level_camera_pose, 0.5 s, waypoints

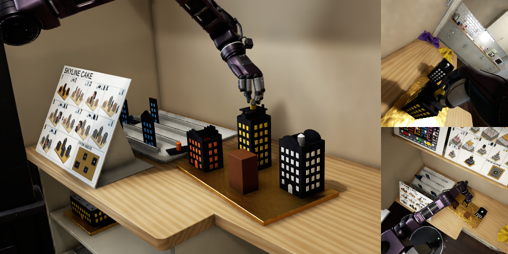R 137 288 1076, 1 100 -2, 49 -3 -87, 12, tips 13 27 104, 20 52 105, 5 52 105, -8 33 54, -18 33 49. Base. Camera 486, -2 31 95, 100 8 0
R534572519501600498549497413012t500500500i500500500m500500500r500500500l500500500 B500500500

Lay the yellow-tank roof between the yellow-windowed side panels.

R534575519501600498549497413011t500501500i500499500l500500501
